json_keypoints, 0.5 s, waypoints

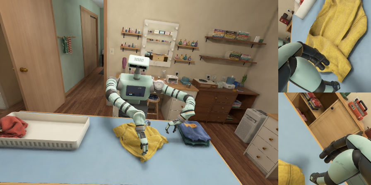R 728 28 885, 14 0 -99, 97 21 13, 32, tips 12 17 105, 18 61 105, 3 62 105. L 553 261 886, 9 1 -100, -9 100 0, 35, tips 13 -15 104, 18 -63 106, 3 -63 105. Base. Camera 1271 -110 1514, -91 12 -41, 8 99 11
{"right": {"points": [711.3, 28.3, 1003.5, 702.6, 22.5, 881.2, 752.7, 33.5, 888.1], "thumb": [12.5, 17.2, 104.6], "index": [17.5, 61.3, 105.3], "middle": [3.3, 62.0, 104.9]}, "left": {"points": [542.2, 260.4, 1005.2, 550.9, 288.6, 885.7, 555.8, 233.4, 885.8], "thumb": [12.9, -15.2, 104.4], "index": [17.7, -63.4, 105.6], "middle": [3.4, -63.1, 105.1]}, "base": [0.0, 0.0, 0.000]}

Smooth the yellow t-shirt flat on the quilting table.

{"right": {"points": [707.1, 45.4, 985.1, 701.3, 32.7, 863.2, 749.2, 50.4, 870.0], "thumb": [12.6, 17.2, 104.6], "index": [17.6, 60.5, 105.3]}, "left": {"points": [542.0, 260.3, 1005.5, 550.7, 288.6, 886.0, 555.6, 233.2, 886.1], "thumb": [12.9, -15.8, 104.7], "middle": [3.3, -63.1, 105.1]}}
